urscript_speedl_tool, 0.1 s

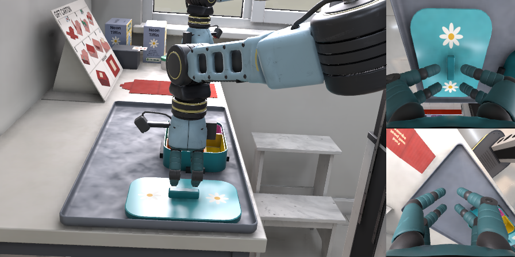R 26 297 1183, 0 100 0, 73 0 -68, 19, tips 18 -16 130, 19 19 131, -19 15 131, -19 -16 131. L 8 378 707, 0 100 0, -2 0 100, 30, tips 19 23 109, 19 -23 109, -19 -23 109, -19 23 109. Base. Camera 422, 2 36 93, 100 -6 0

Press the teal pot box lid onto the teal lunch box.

speedl(in_tool([0.000, 0.000, 0.000, 0.00, 0.00, 0.00]), a=5) # right
rq_move(212) # right
set_thumb([0.000, 0.000, 0.000]) # right
set_index([0.000, 0.000, 0.000]) # right
set_middle([0.000, 0.000, 0.000]) # right
set_ring([0.000, 0.000, 0.000]) # right
speedl(in_tool([0.000, 0.002, 0.016, 0.00, 0.00, 0.00]), a=5) # left
rq_move(187) # left
set_thumb([0.000, 0.000, 0.000]) # left
set_index([0.000, 0.000, 0.000]) # left
set_middle([0.000, 0.000, 0.000]) # left
set_ring([0.000, 0.000, 0.000]) # left
set_base([0.000, 0.000, 0.00])
